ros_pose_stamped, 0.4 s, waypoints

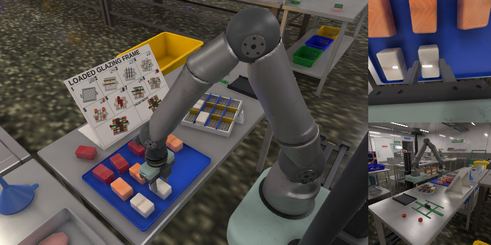R 382 207 44, 0 0 -100, 0 -100 0, 41. Base. Camera -8 547 749, 48 -58 -65, -78 -63 -1
pose: {position: {x: 0.3821, y: 0.2067, z: 0.0444}, orientation: {x: 1.000, y: -0.001, z: 0.001, w: 0.001}}
gripper: {position: 0.0409}
base: {forward: 0.0000, left: 0.0000, turn_left: 0.000}

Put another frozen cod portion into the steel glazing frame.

pose: {position: {x: 0.3808, y: 0.2082, z: 0.0564}, orientation: {x: 1.000, y: -0.001, z: 0.001, w: 0.002}}
gripper: {position: 0.0390}
